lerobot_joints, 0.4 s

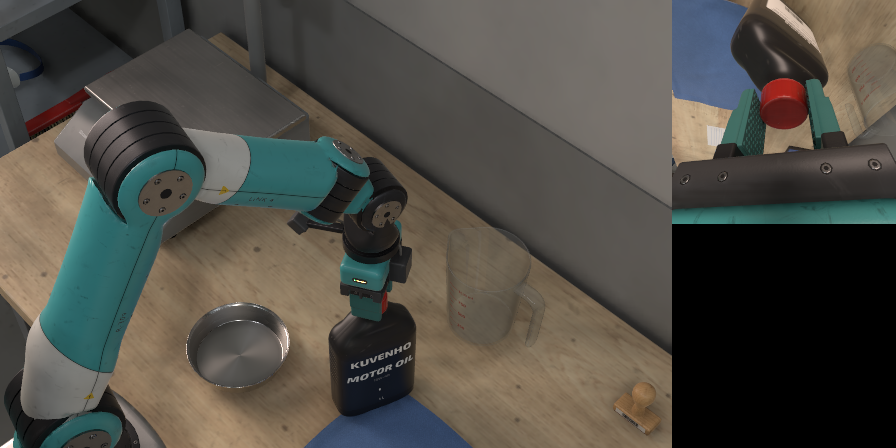R joints 12 20 114 2 47 47, 623 -191 224, 0 -2 -100, 87 49 -1, 39. Torso joints 780. Camera 35 -784 1317, 44 49 -75, 73 -68 -2
{"j1.pos": 12.2, "j2.pos": 19.6, "j3.pos": 113.6, "j4.pos": 1.7, "j5.pos": 46.6, "j6.pos": 47.4, "grip.pos": 41, "t1.pos": 780.2}

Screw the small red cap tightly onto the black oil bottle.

{"j1.pos": 12.2, "j2.pos": 21.6, "j3.pos": 114.3, "j4.pos": 1.9, "j5.pos": 44.1, "j6.pos": 93.3, "grip.pos": 30, "t1.pos": 779.1}
